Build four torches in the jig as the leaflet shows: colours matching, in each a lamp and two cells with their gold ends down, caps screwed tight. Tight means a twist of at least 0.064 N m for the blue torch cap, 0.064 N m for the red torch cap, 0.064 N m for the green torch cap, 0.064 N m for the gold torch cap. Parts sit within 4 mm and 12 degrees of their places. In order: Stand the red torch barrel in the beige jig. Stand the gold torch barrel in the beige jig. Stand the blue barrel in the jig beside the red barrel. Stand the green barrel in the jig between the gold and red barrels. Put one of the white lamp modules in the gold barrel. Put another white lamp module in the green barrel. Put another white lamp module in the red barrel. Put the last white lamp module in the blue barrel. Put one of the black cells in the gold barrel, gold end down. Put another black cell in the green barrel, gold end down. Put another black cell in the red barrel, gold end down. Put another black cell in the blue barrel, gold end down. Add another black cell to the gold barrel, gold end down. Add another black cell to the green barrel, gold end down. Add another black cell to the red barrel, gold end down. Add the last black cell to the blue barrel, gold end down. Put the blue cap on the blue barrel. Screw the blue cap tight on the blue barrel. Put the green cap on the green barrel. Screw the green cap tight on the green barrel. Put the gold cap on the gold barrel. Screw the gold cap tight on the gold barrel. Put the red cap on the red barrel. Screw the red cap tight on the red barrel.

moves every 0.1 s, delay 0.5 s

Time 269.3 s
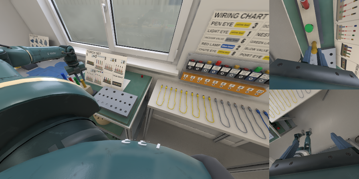C545 R624524250500600501579500439110e607489179 L405606383500600500576500565020e396531311 E538544

L500500500500499500520
hold
hold
hold
hold
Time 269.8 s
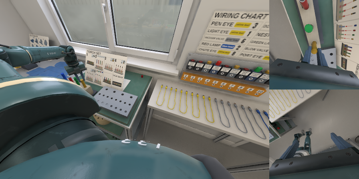C545 R624524250500600501579500439110e607489179 L405606383500600500574500567020e396531311 E538544

hold
L500491500
L502482498
L510475491
L519475482
L519481482
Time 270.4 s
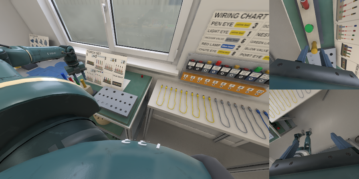C545 R624524250500600501579500439110e607489179 L405606383500600500574500568040e396531311 E538544

L514491487
L507498493
hold
hold
hold
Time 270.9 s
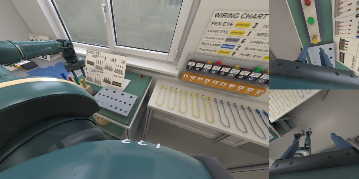C544 R624524250500600501579500439110e607489179 L411595378500600501574500568040e394526306 E538544

B499501496
B498504484
B496509466
B494514449
B493517438
B492518432
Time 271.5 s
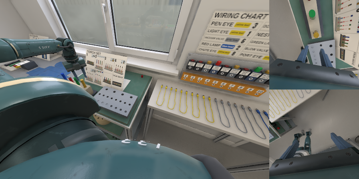C545 R624524250500600501579500439110e607489179 L412594376500600500574500568040e394525304 E538544

B492518432
B493517436
B494515447
B495511462
B497505480
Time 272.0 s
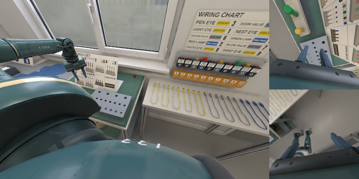C544 R624524250500600501579500439110e605489176 L412594376500600500574500568040e395525307 E538544

hold
hold
hold
hold
hold
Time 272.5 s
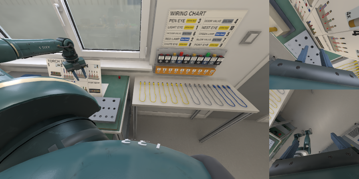C545 R624524250501600501579500439110e607489178 L412594376500600500574500568040e394525305 E538544

hold
L501499500500498500500
L507493499497488497500
L516489497495477494500
L533492496494471493500
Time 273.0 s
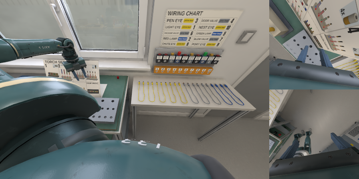C545 R624524250500600501579500439110e607489179 L412594376500600500574500568040e394525304 E538544

L548499496495470492500
L557504497496470491500
L558507499497470491500
L557509502498470490500
L556512506499470490500
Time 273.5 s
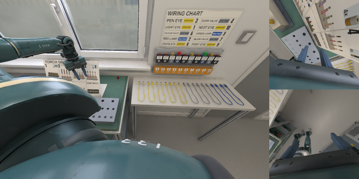C545 R624524250500600501579500439110e607489179 L416592376505600497561499579040e394525305 E538544

L555514512500469490500
L551517519501469490500
L543521528503470490500
L534525537504470490500
L522528544505469491500
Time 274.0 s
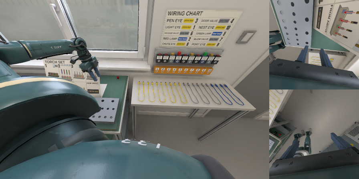C545 R624524250500600501579500439110e607489179 L446594375525597499506500600040e397531312 E538544

L511530548506469492500
L501531550507470493500
L494531551508470493500
L489531551509469494500
L485531550509469495500
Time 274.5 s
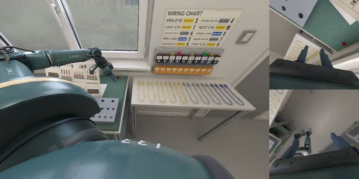C544 R624524250500600501579500439110e607489179 L468603387536592516458500591040e402539320 E538544

L483530549510469497500e525525513
L482528546510469498500
L485520537511470498500
L487513525510472499500
L491506513507481501500
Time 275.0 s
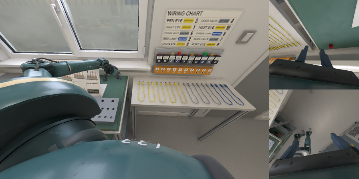C545 R624524250500600501579500439110e607489179 L469619412532583546417501556040e411552327 E538544

hold
L496500501501498501500
hold
L498500501
L497502504
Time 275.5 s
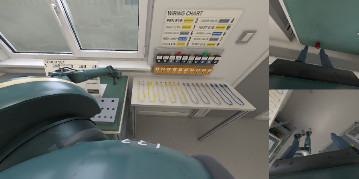C545 R624524250500600501579500439110e607489179 L462632432505573568400501507040e424565333 E538544

L495505508500502500500
L495508510
L496509511500502500500
L499510511500502500500
L500509511501502500500
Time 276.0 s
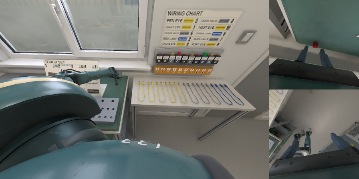C545 R624524250500600501579500439110e607489179 L460632433500571571400500499040e425567333 E538544

L501509510501502500500
L501508508500502500500
L500505505
hold
hold
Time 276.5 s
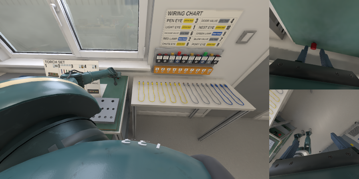C545 R624524250500600501579500439110e607489179 L459637439502571570400500503040e432570335 E538544

L500500500500500500476
hold
hold
hold
hold
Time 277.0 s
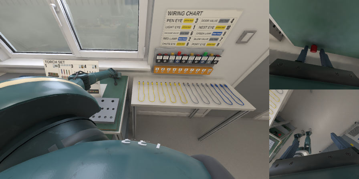C545 R624524250500600501579500439110e607489179 L459639441504571571400500505040e436571336 E538544

hold
L500500499500500500495
hold
L500500500
hold
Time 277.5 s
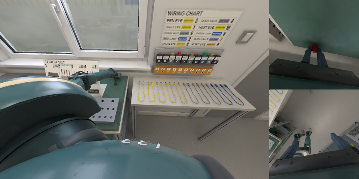C545 R624524250500600501579500439110e607489179 L459639441504571571400500505020e436571336 E538544

hold
hold
hold
L500488500
L500475500
L499459500
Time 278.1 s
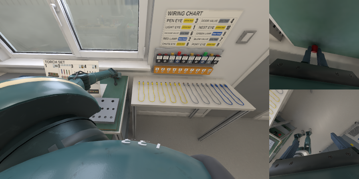C545 R624524250500600501579500439110e607489179 L459639441504571571400500505020e436571336 E538544

L500451497500499500500
L499452482500494500500
L499461464500488500500
L495468452500485500500
L492471449499484500500
L488475448499483500500
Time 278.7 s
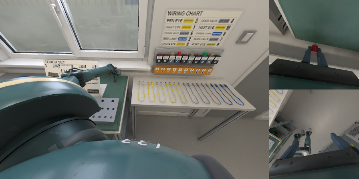C545 R624524250500600501579500439110e607489179 L459627441504571571400500505020e431567336 E538544

L486477448499483500500
L482479447499483500500
L479480447499483501500
L476482447499483501500
L474484448499483500500
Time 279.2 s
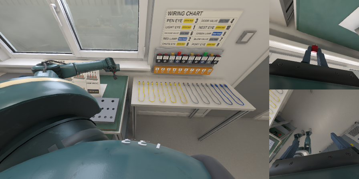C545 R624524250500600501579500439110e607489179 L456607418486570570402500480020e412552328 E538544

L470485449499483500500
L467487450499483500500e484472476
L463488452499483500500
L460489454500483500500
L456491457499483500500
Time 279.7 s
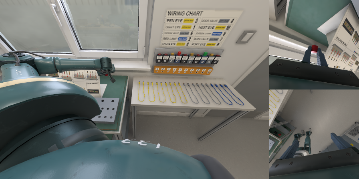C545 R624524250500600501579500439110e607489179 L446596391466570562412500452020e401539319 E538544

L453493460499483500500
L449494465499483500500
L447495469499483500500e494475460
L445496472499483500500
L444498476500483500500
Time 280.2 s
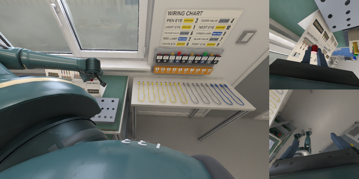C545 R624524250500600501579500439110e607489179 L426589366450570550430501429020e394522304 E538544

L443500480500483500500
L443501484500484500500
L442502487500484501500
L442504489500484501500
L442506492500484500500
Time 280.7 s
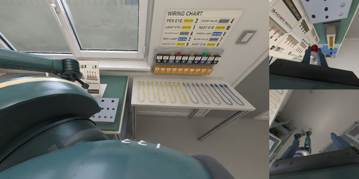C545 R624524250500600501579500439110e607489179 L402587351438571534452500413020e392511287 E538544

L442508494500484500500
L443511496500484500500
L444514497500484500500
L446517499500484501500
L450519500500484501500e495526524
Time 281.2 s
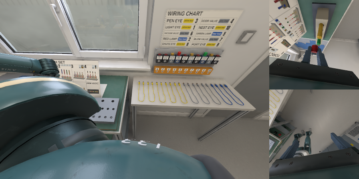C545 R624524250500600501579500439110e607489179 L368589343431571513482500402020e392506277 E538544

L462518500500484500500
L476514500500485500500
L489507500500491501500
hold
L501500500500499500500
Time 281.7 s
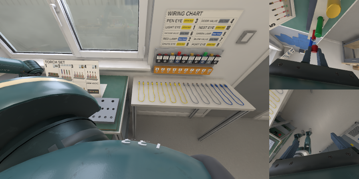C545 R624524250500600501579500439110e607489179 L339597341430571492512500401020e390514286 E538544

hold
hold
L503504503
L505508504
L504510503
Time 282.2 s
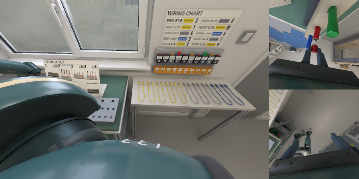C545 R624524250500600501579500439110e607489179 L333600341431570482525500403020e390520291 E538544

L501509501
L500508500
L500506500
L500503500
hold
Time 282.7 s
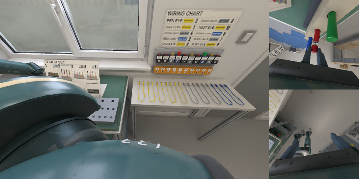C545 R624524250500600501579500439110e607489179 L334603342432571482526500403020e390521293 E538544

hold
L499501500
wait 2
L500501500
L500500500
hold
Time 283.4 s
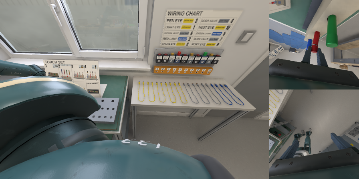C544 R624524250500600501579500439110e607489179 L334605342431570482526500403020e390522294 E538544

hold
hold
hold
L500500500500500500520
hold
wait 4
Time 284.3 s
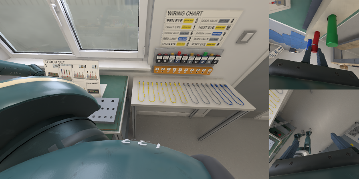C545 R624524250500600501579500439110e607489179 L334605342432571482526500403020e390522294 E538544

L500501500501496497500
L502503498503488491500
L503504498505482487500
L502502498506479486500
L502501499507479487500
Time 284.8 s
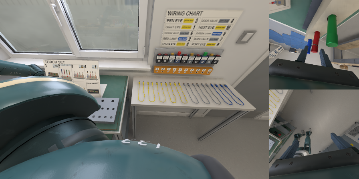C545 R624524250500600501579500439110e607489179 L334605342432571482526500403040e390522294 E538544

L502499499508480487500
L501499499510480488500
L500498499511479489500
L500498500511479489500
L501498502511480490500e498512498
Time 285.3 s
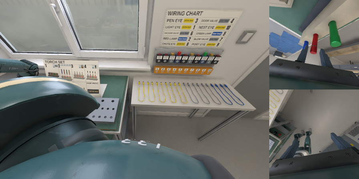C545 R624524250500600501579500439110e607489179 L335606341455585472554500416040e390526296 E538544

L501499502512480491500
L501500502513479492500
L500499502514479493500
L501499503514480494500
L501499502511484496500
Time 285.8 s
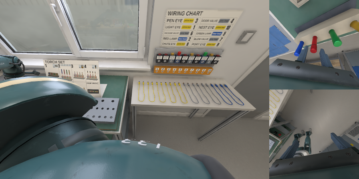C545 R624524250500600501579500439110e607489179 L335605341484596478581500441040e389531296 E538544

L501500501506492498500
L500500501
hold
hold
L499501499
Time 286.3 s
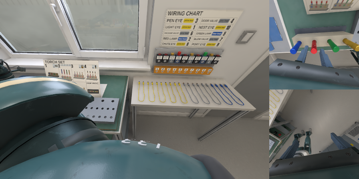C544 R624524250500600501579500439110e607489179 L336605342500600498596500472040e387534290 E538544

L499503498500500500476
hold
L499501499
hold
hold
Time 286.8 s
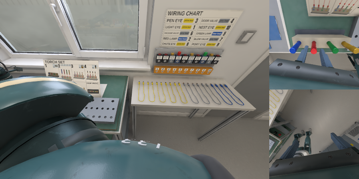C545 R624524250500600501579500439110e607489179 L336605343500600500597500474040e387534289 E538544

hold
L500500500500500501495
L500501500
hold
hold
hold
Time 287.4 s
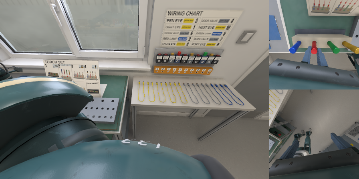C545 R624524250500600501579500439110e607489179 L336605342501600500597500474020e387534289 E538544

hold
L500501500500522500500
L500501500500543500500
L500501500500553500500e498506498
L500501500499554500500
L500501500499555500500
L500501500500554499500
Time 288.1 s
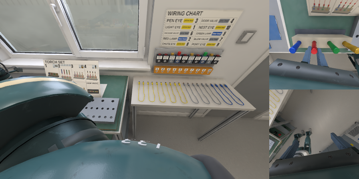C545 R624524250500600501579500439110e607489179 L336605342500600500597500474020e386534289 E538544

L499501500500554499500
L499501500500554500500
L500501500500554500500e499505497
L500501500499554500500
L499501500499554500500
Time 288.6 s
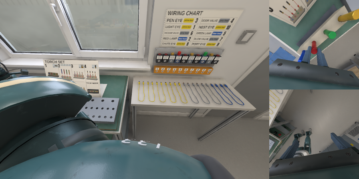C545 R624524250500600501579500439110e607489179 L336605342500600500542500409020e386535288 E538544

L499501500500554500500
L499501499500554499500
L500501499500554500500e500505499
Re500500500 L500501500499554500500
L500501500499555500500e499505500
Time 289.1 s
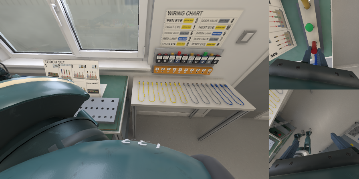C544 R624524250500600501579500439110e607489179 L336605342500600500440500420020e386537288 E538544

L499501500500554500500
L499501499500551500500
L499501500500540500500
L499501500499527500500
L499501500500519500500
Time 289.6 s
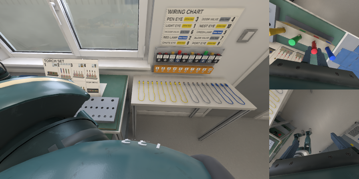C545 R624523250500600501579500439110e607488179 L336605342500600500400500504020e386538288 E538544

L499501500500518500500
L500501500500518500500
L500501500499520500500
L499501500500532500500
L499501500500545500500
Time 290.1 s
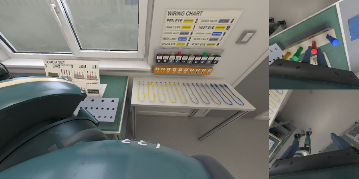C544 R624524250500600501579500439110e607489179 L336606342500600500427500569020e386540287 E538544

L500500500500552500500e499503498
L500500500500554500500
L500500500500554500500
L499500500500551500500
L499500500499532500500
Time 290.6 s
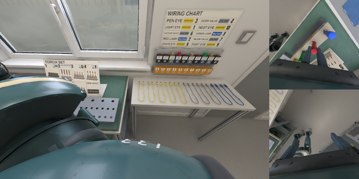C545 R624524250500600501579500439110e607489179 L335606342500600500465500594020e386540287 E538544

L500500500499513500500
hold
hold
L499500499500499500510
L499500500500499500509
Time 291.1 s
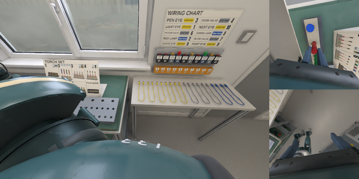C545 R624524250500600501579500439110e607489179 L336605342501600501554499584020e386540287 E538544

L500500500
hold
L500500500500497501500
Re501500500 L500500500500478501500e500502499
L500500500500456500500
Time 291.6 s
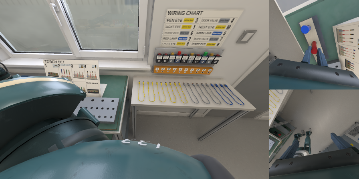C545 R624524250500600501579500439110e607489179 L336605342500600500558500582024e386540287 E538544

L500500500500445500500
L500500500500443500500
L500500500500443501500
L500500500500443501500e499500499
L500500500500443500500
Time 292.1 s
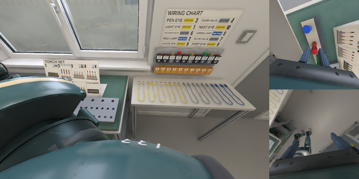C545 R624524250500600501579500439110e607489179 L335605342500600500547500588029e386540287 E538544

L500500500501442500500
L500501500500442501500
L500500500500443501500
L500500500500443500500e501500499
L500500500500443500500
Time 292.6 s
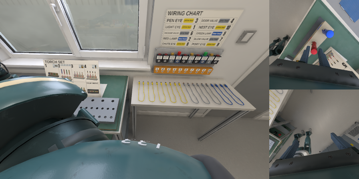C545 R624524250500600501579500439110e607489179 L335606342500600500442500581029e386540287 E538544

L500500500500443500500
L500500500500443501500
L500500500500443501500e500498499
L500500500500443501500
L500500500500443500500
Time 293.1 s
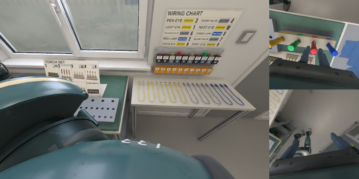C545 R624524250500600501579500439110e607489179 L336606342500600500400500491029e386539288 E538544

L500500500500443500500
L500500500500443501500e500500499
L500500500500443501500
L500500500500443500500
L500500500500443500500
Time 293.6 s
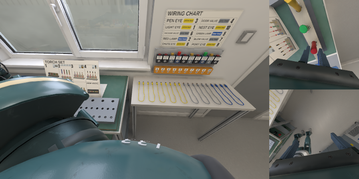C545 R624524250501600501579500439110e607489179 L335606342500600500456500410029e386537288 E538544

L501500500500443501500
L501500500500443501500
L500500500500443500500
L500500500500443500500e500500503
L500500500500442500500
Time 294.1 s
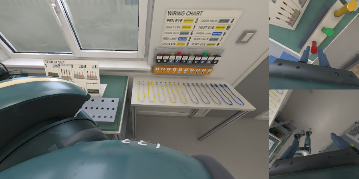C545 R624524250500600501579500439110e607489179 L335606342500600500545500411029e386536288 E538544

L500500499500446501500
L500500499500466501500
L500500500500487500500
hold
L500500501500500500487
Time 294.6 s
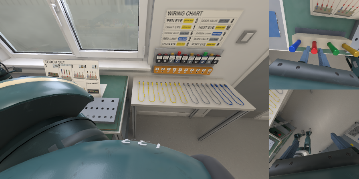C545 R624524250500600501579500439110e607489179 L336606342500600500600500492029e387534290 E538544

L500500500
hold
hold
hold
L500500500500500500495
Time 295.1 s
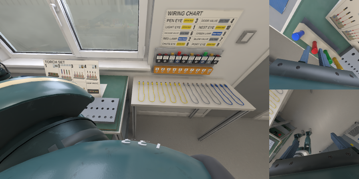C545 R624524250500600501579500439110e607489179 L336606342500600500591500542029e387533290 E538544

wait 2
L500500500500523499500
L500500500500546499500
L500500500500556500500e498505497
L500500500500557500500
L500500500500557500500
L500500500500557500500
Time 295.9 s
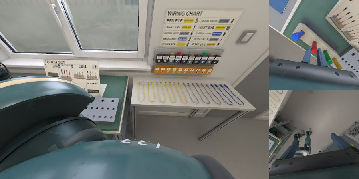C545 R624524250500600501579500439110e607489179 L336606342500600500592500540020e387533290 E538544

L500500500499557500500
L500500499499557500500e498506500
L500500499499557499500
L500500499500558499500
L500500500500557500500
